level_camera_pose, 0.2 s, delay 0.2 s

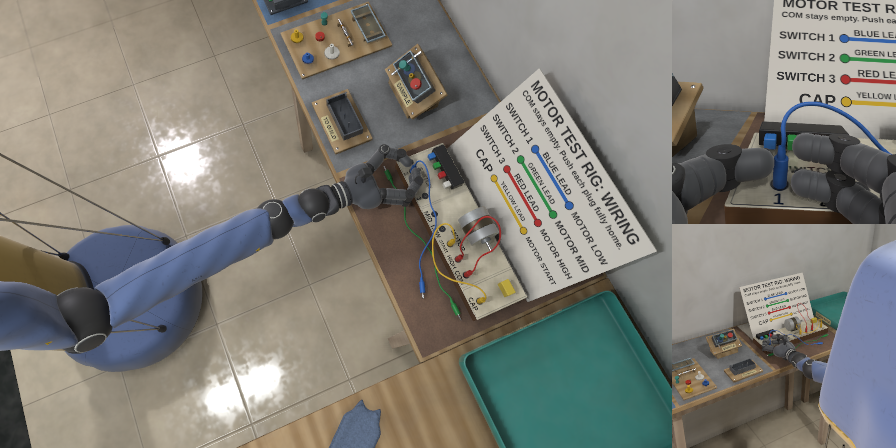R 187 1020 449, 92 9 39, 39 1 -92, 13, tips 0 -19 159, 15 16 160, -15 17 160. Base. Camera 1081, 0 96 29, 100 0 0
R547755362592509539539501408013t500500500i500500500m500500500 B500500500

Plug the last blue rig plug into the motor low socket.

R538752355590517540541493409020t500497499i500506500m500504501
